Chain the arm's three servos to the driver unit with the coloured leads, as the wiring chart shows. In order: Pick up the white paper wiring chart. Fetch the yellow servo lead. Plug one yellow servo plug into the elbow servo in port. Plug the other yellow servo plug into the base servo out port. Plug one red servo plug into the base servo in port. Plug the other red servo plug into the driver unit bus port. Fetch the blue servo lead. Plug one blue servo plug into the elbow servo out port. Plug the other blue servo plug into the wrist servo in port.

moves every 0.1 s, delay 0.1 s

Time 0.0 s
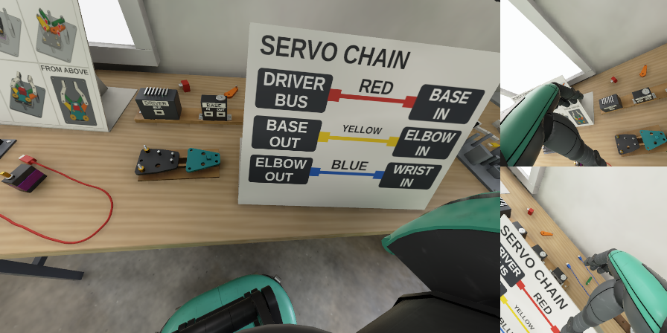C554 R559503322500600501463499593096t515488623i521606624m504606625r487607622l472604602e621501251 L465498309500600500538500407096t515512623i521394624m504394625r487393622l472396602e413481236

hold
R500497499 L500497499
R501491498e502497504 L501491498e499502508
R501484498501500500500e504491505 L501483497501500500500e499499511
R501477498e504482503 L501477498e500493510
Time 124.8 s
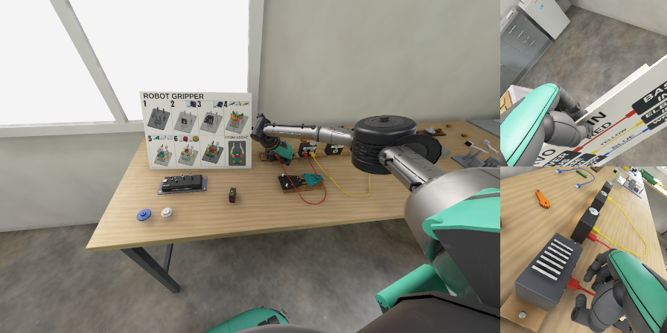C544 R535626389497599517599501514011t517528607i517566607m507543574r490540566l479539559e567551319 L351540183516599499599484493000t515462625i521449626m505448624r487449622l472447609e423535138

R501472498
R501477498
R501488499 Li498514494r501503499
hold
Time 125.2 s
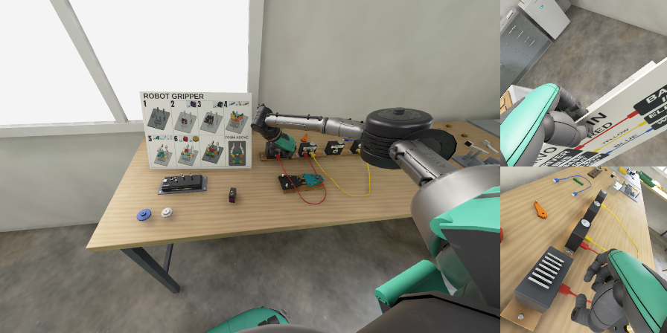C544 R536616389497598517599501514011t517528607i517566607m507543574r490540566l479539559e570547319 L351540183516599499599484493000t515462625i522449626m504448625r487448623l472447609e423535138

Li497513495
Li494509496l503501500
R501497497500497500500t500499500i500501500
R503493491499493499500 Lt501479492i496511495r500504498l500501500
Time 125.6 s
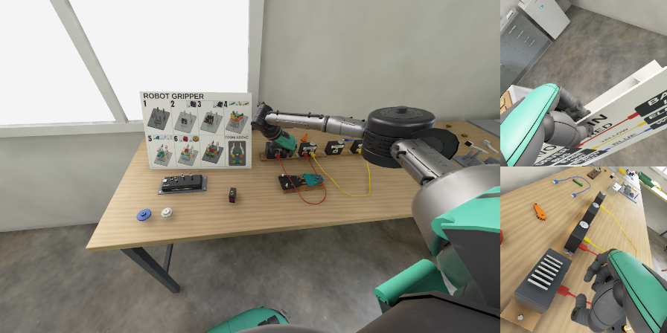C544 R536616389497599517599501515011t517528607i517566607m507543574r490540566l479539559e571547318 L351540183516599499598484493000t514462625i522450625m504448625r487448623l474447609e423535138

R506488485498488498500 Li498513494m500502499l500500499
R507486481497485498500e526487493 Lt504479492l498499500
R507484479496484498500
R507484479496483497500 Li500515493
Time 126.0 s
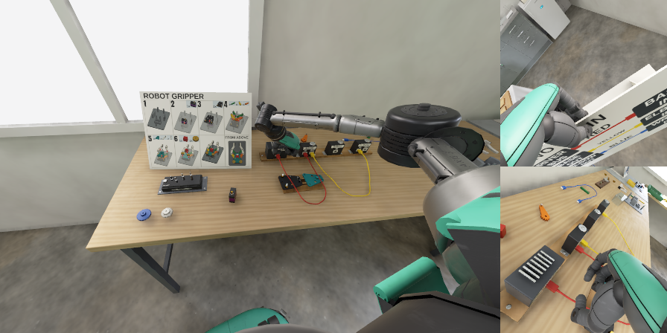C544 R538611382497599514595499532012t517528607i517566608m507543574r490540566l479539559e581543316 L351540183516599499598484493000t513462625i519449625m504449625r487449622l473447609e423535138

R507484479496483497500
R507484479496483498500
R507484479496483498500
R507484478496483499500
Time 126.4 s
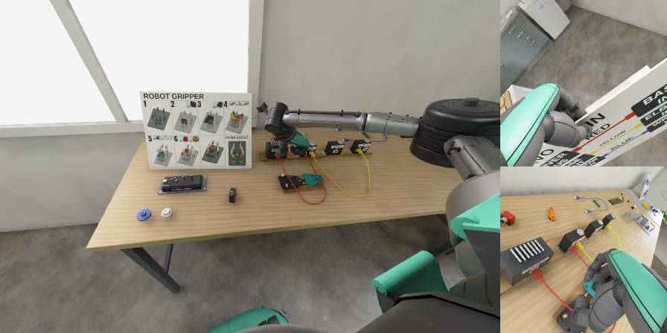C544 R540604373498600508584497554012t517528607i517566608m507543574r490540566l479539559e592539310 L351540183516599499598484493000t513462625i518449625m504449625r487449622l473447609e423535138

R507483479496483499500
R507483479496482499500
R506485482496484499500
R505489485497488499500
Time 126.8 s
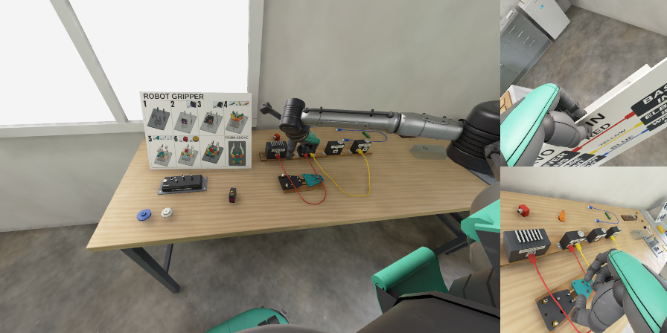C544 R543597364499600503568499574012t517528607i517566608m507543574r490540566l479539559e602537303 L351540183516599499598484493000t513462625i518449625m504449625r487449622l473447609e423535138

R503493491498493499500
hold
R501499500499499500500
R500500500
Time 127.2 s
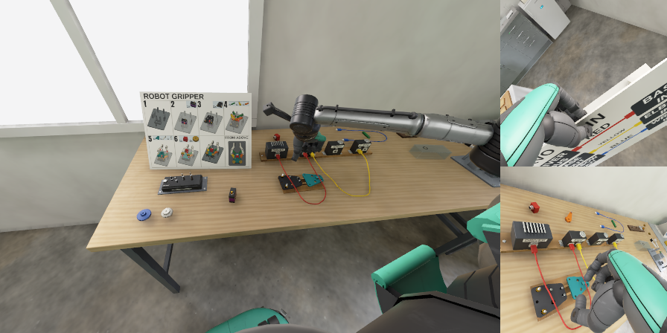C544 R544595361500600500561500579012t517528607i517566608m507543574r490540566l479539559e604537300 L351540183516599499599484493000t513462625i518449625m504449625r487449622l473447609e423535138

hold
Lt505479492i501516493m500503499r501502499 B500499500
R501500500 B499495501
B499490503
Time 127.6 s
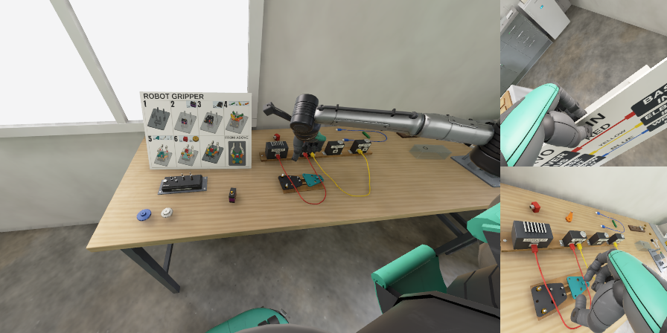C544 R544595361500600500561500580012t517528607i517566608m507543574r490540566l479539559e605537301 L351540183516599499598484493000t513462625i519449625m504449625r487449622l473447609e424535138

Lt505479492i500515494r500502499 B498484505
B497479506
B497474508
B497469509
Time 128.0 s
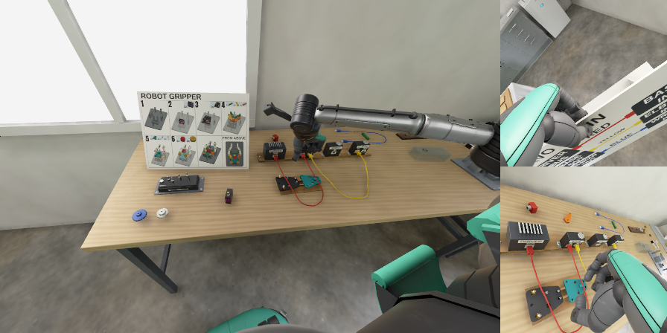C544 R544595361500600500561500580012t517528607i517566608m507543574r490540566l479539559e606537301 L351540183516599499598484493000t513462625i519450626m504449625r487449622l473447609e425535138

B496464511
B495459512
B495456513
B494452514
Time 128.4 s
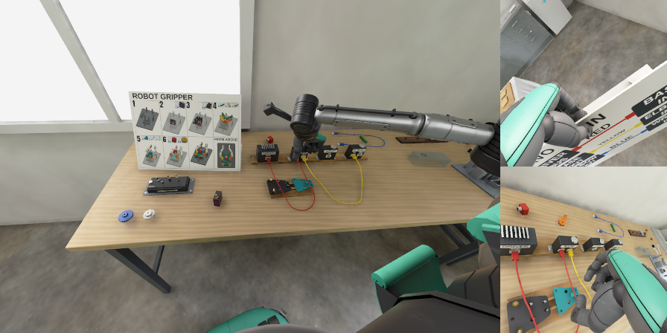C544 R545595361500600500561500580012t517528607i517566608m507543574r490540566l479539559e607537302 L351540183516599499598484493000t513462625i519450625m504449625r487449622l473447609e426535138

B494449515
B494446516
B494444516
B494442517
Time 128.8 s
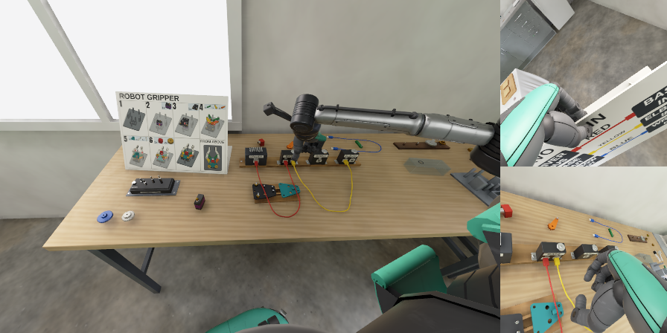C544 R544595361500600500561500580012t517528607i517566608m507543574r490540566l479539559e607537302 L351540183516599499598484493000t513462625i519450625m504449625r487449622l473447609e427535138

B494441517
B493440518
B493440518
B494441518
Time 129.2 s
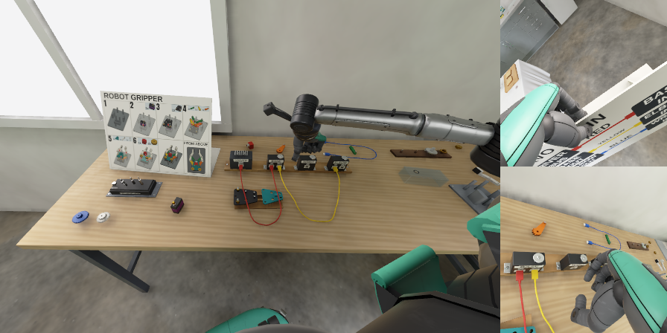C544 R544595361500600500561500580012t517528607i517566608m507543574r490540566l479539559e607537302 L351540183516599499598484493000t513462625i519450625m504449625r487449622l473447609e427535138

B494442517
B494443516
Lt506479492m500503498r500501500 B494445516
B494448515
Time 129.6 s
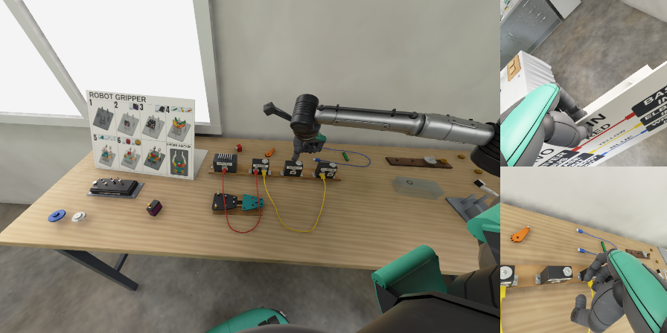C544 R544595361500600500561500580012t517528607i517566608m507543574r490540566l479539559e607537302 L351540183516599499599484493000t513462625i519450625m504449625r487449622l473447609e426535138

B494451515
B495454513
B495458513
B496462511
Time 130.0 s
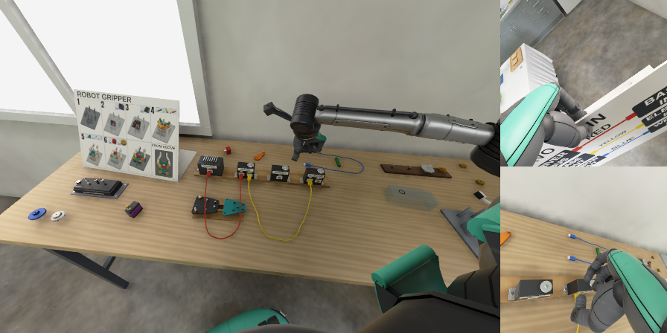C544 R544595361500600500561500580012t517528607i517566608m507543574r490540566l479539559e606537301 L351540183516599499599484493000t513462625i519450625m504449625r487449622l473447609e425535138

B496467510
B497472508
B497477507
B498482505
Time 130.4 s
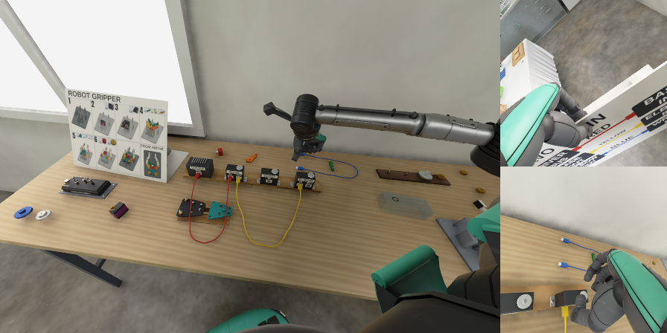C544 R544595361499600500561500580012t517528607i517566608m507543574r490540566l479539559e605537301 L351540183515599499599485493000t513462625i519450625m504449625r487449622l473447609e424535138

B498488504
B499493502
Lt507479492i500514494r501503499
hold
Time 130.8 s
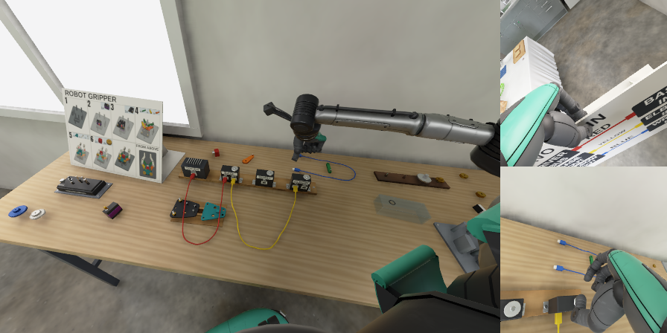C544 R544595361500600500561500580012t517528607i517566608m507543574r490540566l479539559e604537300 L351540183515599499599485493000t513462625i519450625m504449625r487449622l473447609e423535138

hold
Lt506479492i503516493
hold
Lt504479492m500502499r501503499
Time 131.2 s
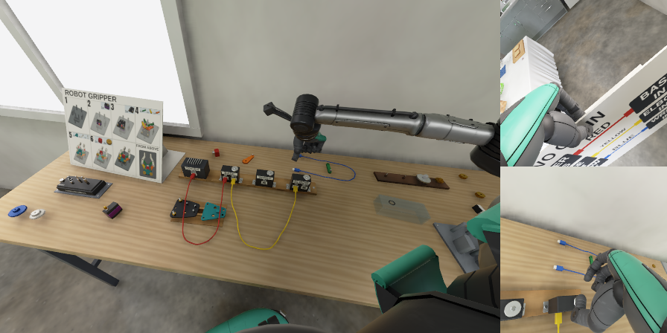C544 R544595361500600500561500580012t517528607i517566608m507543574r490540566l479539559e605537300 L351540183516599499598484493000t515462625i517449625m504449624r487451622l473447609e423535138

hold
hold
R514502506t500501500
R529505512i500499500
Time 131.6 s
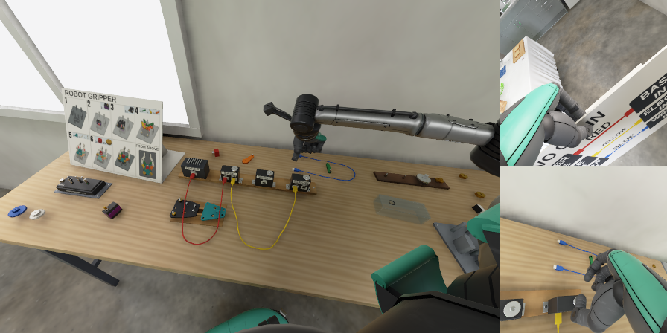C544 R545595361500600500560500580012t517528607i517566608m507543574r490540566l479539559e605537299 L351540183516599499598484493000t514462625i517449625m504449624r488452622l473447609e423535138

R541507517
R546507520
R549508521
R549508521
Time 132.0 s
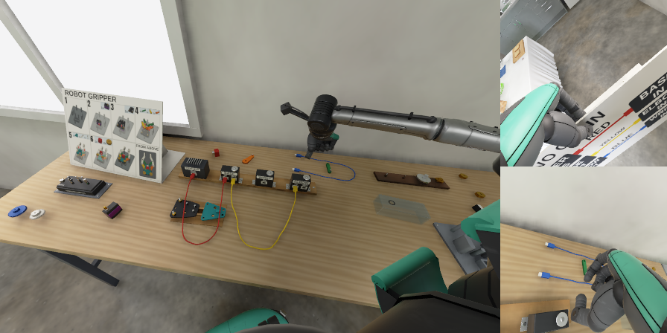C544 R561598368500600499561501580011t518528607i517566608m507543574r490540566l479539559e612538292 L351540183516599499599484493000t514462625i517449625m504449624r488452622l473447609e423535138

R549508521
R549508521
R549507522
R549507522
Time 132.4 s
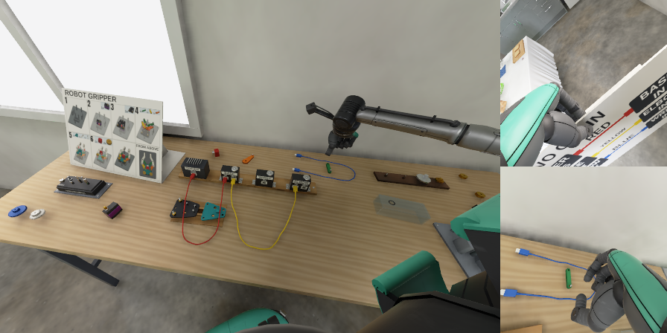C544 R582601377500600499560501580011t518528607i517566608m507543574r490540566l479539559e615538287 L351540183516599499598484493000t514462625i517449625m504449624r488452622l473447609e423535138

R549508521
R548509521
R546515520
R541523518
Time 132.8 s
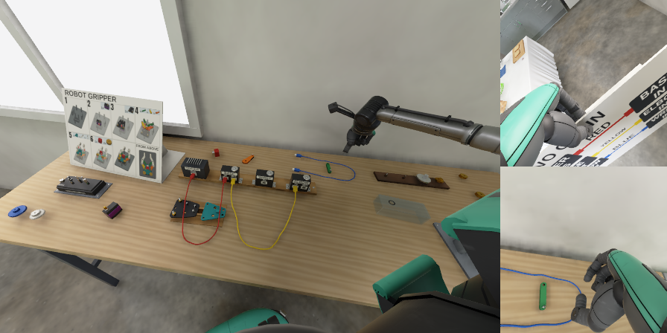C544 R602605386500600499561501580011t518528607i517566608m507543574r490540566l479539559e615539288 L351540183516599499599484493000t514462625i517449625m504449624r488452622l473447609e423535138

R528536512
R514545507e490506514
R504542502
R500530501
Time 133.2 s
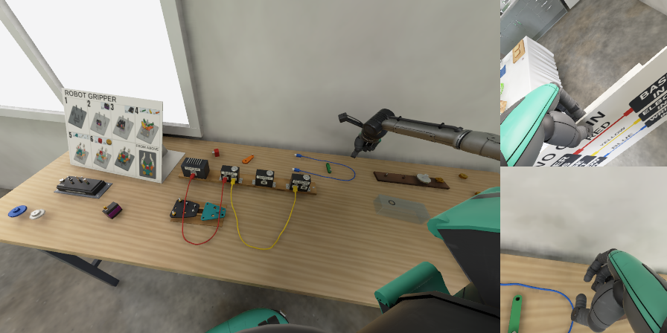C544 R612620391500600499560501580011t517529607i517566608m507543574r490540566l479539560e611541293 L351540183516599499599484493000t514462625i517449625m504449624r488452622l473447609e423535138

R499517499
hold
hold
R500500500
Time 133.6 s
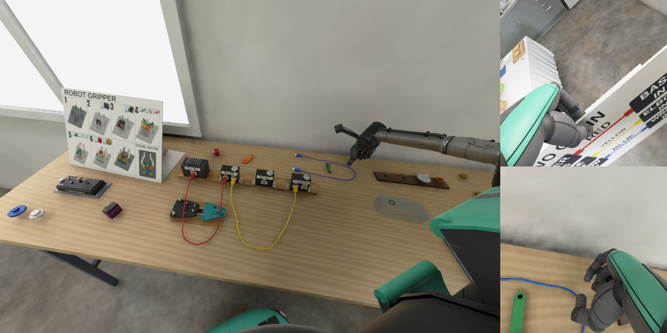C544 R612626391500600500560500580011t517529607i517566608m507543574r490540566l479539559e610542294 L351540183516599499599484493000t514462625i517449625m504449624r488452622l473447609e423535138

hold
hold
R500500501
hold
